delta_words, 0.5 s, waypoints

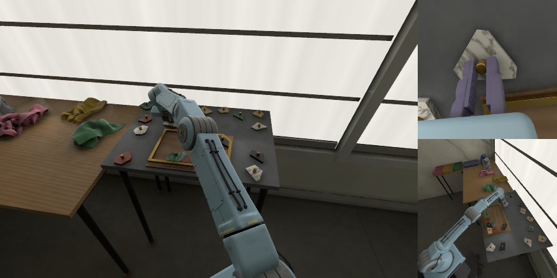R -182 576 829, 7 91 40, 99 0 -16, 12. Base. Head -27 40. Camera 1445, 0 64 77, 100 0 0

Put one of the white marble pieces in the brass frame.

R right 3 up 38 near 3 tipaway 0 close 4 B500500500
